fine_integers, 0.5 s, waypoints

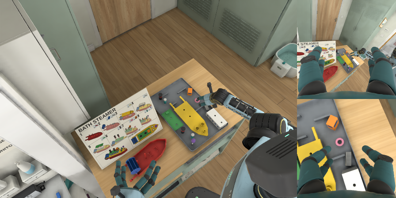R 319 -539 82, 32 -36 -88, -74 -67 0, 72, tips 19 -44 131, 19 45 131, -19 43 131, -19 -44 131. L 416 73 493, 25 -95 -18, -87 -30 38, 112, tips 19 66 131, 19 -66 131, -19 -66 131, -19 66 131. Base. Camera 254 215 1241, 28 -45 -85, -89 -45 -6
31896,-53903,8225,26149,-11606,6731,7211,1858,-4371,13142,1857,4460,13143,-1857,4331,13106,-1857,-4398,13116,41559,7286,49310,16787,-8290,10234,11170,1857,6612,13103,1857,-6616,13100,-1857,-6616,13100,-1857,6615,13100,0,0,0

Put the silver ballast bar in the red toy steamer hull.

31007,-53790,5316,26636,-11908,5681,3062,1858,-2144,13147,1857,2310,13149,-1857,2111,13113,-1857,-2165,13123,41562,7289,49307,16779,-8297,10244,11170,1857,6612,13103,1857,-6616,13100,-1857,-6616,13100,-1857,6616,13100,-9,22,1
